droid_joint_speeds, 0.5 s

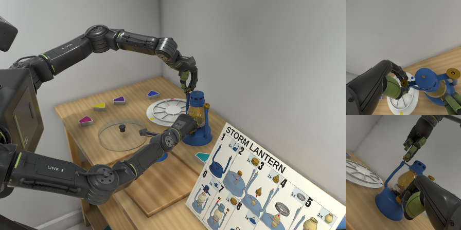R joints 62 -2 -78 54 -154 3 -146, 616 219 68, 42 56 -72, 43 57 70, 0, tips 21 44 81, 17 48 125, 6 44 74, -10 40 66, -22 38 60. L joints 105 40 -102 76 65 -84 81, 624 317 194, 0 0 -100, -72 -70 0, 15, tips 14 -30 124, 23 -58 125, 5 -62 125, -10 -43 56, -22 -42 51. Torso joints 362. Base. Camera 482 -962 870, 5 85 -53, 100 -7 -2

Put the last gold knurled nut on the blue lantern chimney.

[0.00, 0.00, 0.00, 0.00, 0.00, 0.00, 0.00, 1.00, 0.000, 0.000, 0.000, 0.000, 0.002, 0.001, 0.000, 0.000, 0.000, 0.000, 0.000, 0.000, 0.000, 0.000, 0.000, 0.01, -0.02, 0.01, -0.04, 0.01, -0.01, -0.02, 1.00, 0.000, 0.000, 0.000, 0.000, 0.000, 0.000, 0.000, 0.000, 0.000, 0.000, 0.000, 0.000, 0.000, 0.000, 0.000, 0.000, 0.000, 0.000, 0.000]
